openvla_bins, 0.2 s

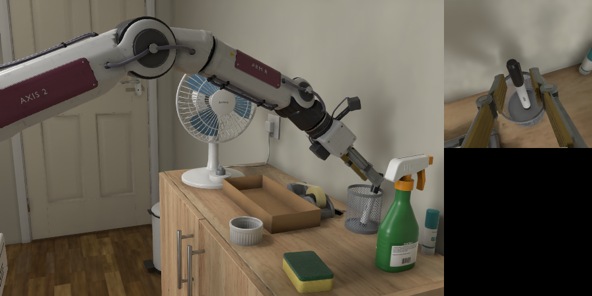R 346 64 970, 71 61 34, 26 22 -94, 36. Camera 409, 1 -97 -22

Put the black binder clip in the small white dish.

113 116 133 126 120 130 34
